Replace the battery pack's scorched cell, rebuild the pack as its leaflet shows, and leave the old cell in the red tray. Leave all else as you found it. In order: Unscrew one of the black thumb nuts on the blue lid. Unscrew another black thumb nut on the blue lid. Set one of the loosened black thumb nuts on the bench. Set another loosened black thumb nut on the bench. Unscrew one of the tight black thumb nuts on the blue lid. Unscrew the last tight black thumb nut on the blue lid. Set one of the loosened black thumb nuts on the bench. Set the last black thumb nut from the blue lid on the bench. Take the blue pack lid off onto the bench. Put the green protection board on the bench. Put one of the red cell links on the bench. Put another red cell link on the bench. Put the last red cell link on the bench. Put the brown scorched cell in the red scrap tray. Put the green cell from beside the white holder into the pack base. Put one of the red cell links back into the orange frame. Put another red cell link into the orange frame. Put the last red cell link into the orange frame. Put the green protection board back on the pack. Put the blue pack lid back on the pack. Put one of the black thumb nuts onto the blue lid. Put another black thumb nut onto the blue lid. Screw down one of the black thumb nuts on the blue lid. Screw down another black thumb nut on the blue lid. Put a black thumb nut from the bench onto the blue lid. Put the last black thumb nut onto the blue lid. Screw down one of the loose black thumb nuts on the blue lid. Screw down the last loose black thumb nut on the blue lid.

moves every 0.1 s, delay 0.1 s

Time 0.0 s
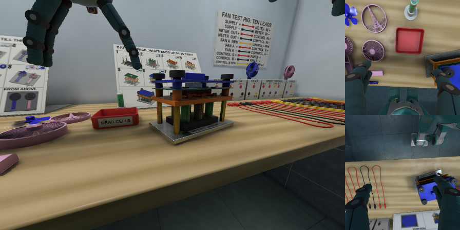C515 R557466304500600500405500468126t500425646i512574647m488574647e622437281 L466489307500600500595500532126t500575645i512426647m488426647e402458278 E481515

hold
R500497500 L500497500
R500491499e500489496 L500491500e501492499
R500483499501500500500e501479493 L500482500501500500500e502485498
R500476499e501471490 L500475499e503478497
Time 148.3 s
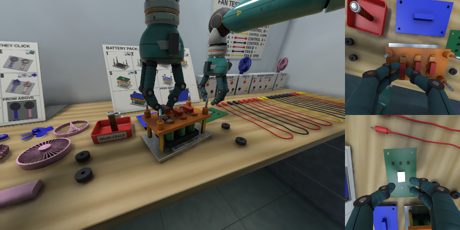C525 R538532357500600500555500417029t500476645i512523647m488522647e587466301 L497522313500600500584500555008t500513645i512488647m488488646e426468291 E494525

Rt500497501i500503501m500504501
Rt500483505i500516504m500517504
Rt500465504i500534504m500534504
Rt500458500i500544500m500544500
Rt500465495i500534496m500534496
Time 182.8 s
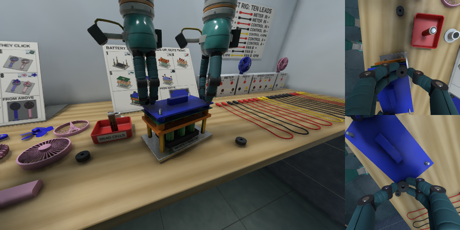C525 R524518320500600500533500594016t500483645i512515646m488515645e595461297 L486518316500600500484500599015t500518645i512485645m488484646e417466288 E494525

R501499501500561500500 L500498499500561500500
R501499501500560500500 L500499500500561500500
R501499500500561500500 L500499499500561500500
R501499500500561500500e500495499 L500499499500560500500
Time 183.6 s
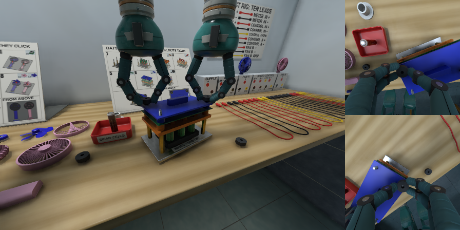C525 R523518320500600500584500446016t500482645i512515646m488515645e595460297 L486519316500600500600500492015t500518645i512486645m488485646e417466288 E494525

R502499499500560500500 L499499500500560500500
R501499499500561500500e500495500 L499499500500561500500
R501499500499561499500 L499499500500560500500
R501499500499561500500 L500499500500560500500
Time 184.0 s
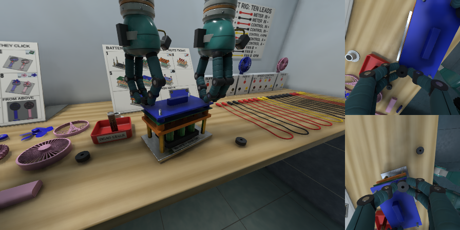C525 R523518321500600500510500401016t500482645i512515646m488515645e595458297 L486518315500600500556500417015t500518645i512486645m488485646e417466288 E494525

R501499499500561500500 L500499501500561500500
R500499499500561499500 L499499501500561500500
R500499499499561499500e499495500 L499499501500561500500
R500499499500560500500 L500499501500560500500
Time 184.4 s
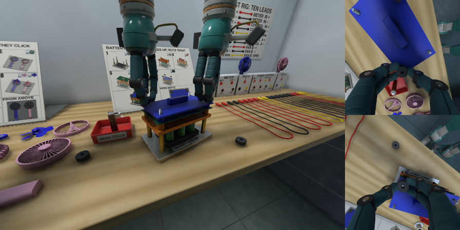C525 R524518321500600500428500430016t500482645i512515646m488515645e594458297 L486518315500600500470500405015t500518645i512486645m488485646e417466288 E494525

R500499499500560500500 L500499501500560500500
R500499499500556500500t500509497i500495499m500496499 L500499502500556500500t500492497i500504499m500506498
R500499500500536500500t500503499i500498500m500499500 L500499502500536500500t500497499i500501500m500502500
R499500500500514500500t500499500i500501500m500501500 L500499501501514500500t500501500i500499500m500499500
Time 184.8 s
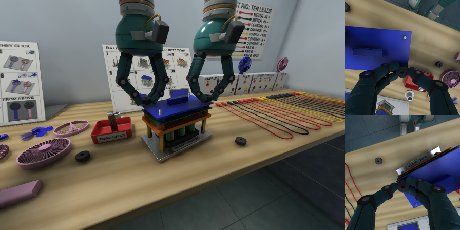C525 R524518321500600500400500497016t500482645i512516646m488515646e595457297 L486518316500600499413499450016t500518645i512485645m488485646e417466288 E494525

R499500500t500498500i500502500m500502500 Lt500502500i500498500m500498500
Rt500497500i500503500m500503500 Lt500503500i500497500m500496500
Ri500503500m500503500 L500500501i500497500
Lm500498500
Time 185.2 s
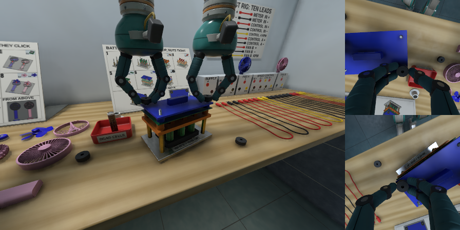C525 R524518321500600500400500500022t500479645i512518646m488518646e594457297 L486518316500600500412500452022t500522645i512483645m488481646e417466288 E494525

Rt500499500m500502500 Li500498500m500498500
R501500500500496500500t500499500i500502500m500502500 L500500500500496500500i500498501m500498500
R500500500500475500500t500499500m500502500 L500500500500475500500t500501500i500497501
R500500500500452500500t500499500i500502500m500502500e501499500 L500500499500452500500e499497499
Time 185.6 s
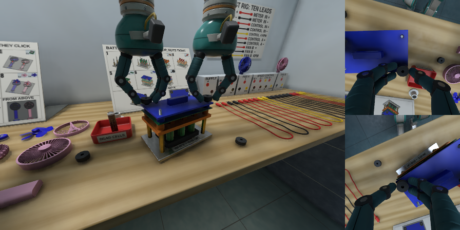C525 R524518321500600500401500484025t500478645i512520646m488520646e594457297 L486518316500600500420500439025t500522645i512480646m488479646e417466288 E494525

R500500500500442500500m500502501 L500500499500442500500m500499500
R500499500500440500500 L500499500500440499500
R500500499500439500500 L500500500500439499500i500499500
R500500500500439500500 L500500500500439500500
